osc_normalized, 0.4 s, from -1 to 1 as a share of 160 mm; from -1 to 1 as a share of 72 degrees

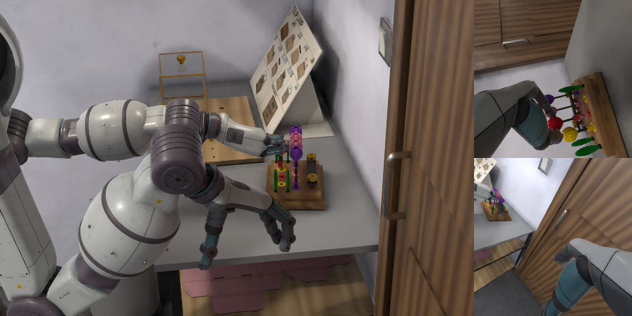R 419 -407 257, 0 0 -100, 100 0 0, 119, tips 21 -13 152, 30 130 154, 6 130 155. L 750 102 139, 87 31 -39, -36 93 -7, 12, tips 21 -35 153, 24 -79 155, 9 -55 79. Base. Camera -42 -1424 1068, 36 80 -49, 90 -42 -3

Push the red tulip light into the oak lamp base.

[0.000, 0.000, 0.000, 0.000, 0.000, 0.000, -1.00, 0.000, 0.000, 0.000, 0.000, 0.000, 0.000, 0.000, 0.000, 0.000, 0.003, 0.001, -0.018, 0.000, 0.000, 0.000, 1.00, 0.000, 0.000, 0.000, 0.000, 0.000, 0.000, 0.000, 0.000, 0.000, 0.000, 0.000, 0.000]
